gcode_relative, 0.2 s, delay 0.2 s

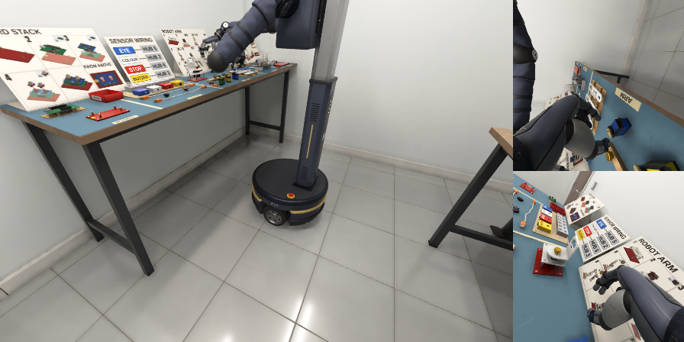R 706 -82 965, 15 22 -96, 55 79 26, 33, tips 15 23 125, 24 71 125, 7 71 125, -10 41 66, -22 39 60. L 445 -32 922, 55 -17 -82, 29 96 -1, 22, tips 15 -21 124, 15 -73 126, 6 -43 74, -10 -40 66, -21 -40 59. Base. Camera -370 1202 1127, 39 -73 -55, -88 -48 2

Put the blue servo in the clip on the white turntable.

T1 G91 G1 X0.0 Y0.0 Z0.0 A0.0 B0.0 C0.0 S33.2
T2 G91 G1 X0.4 Y0.3 Z-14.7 A0.0 B0.0 C0.0 S17.1
T2 M100 (thumb) 0.0 -0.1 0.0
T2 M100 (index) 0.0 0.2 0.0
T2 M100 (middle) 0.0 -0.9 -0.5
T2 M100 (ring) -1.0 0.1 0.5
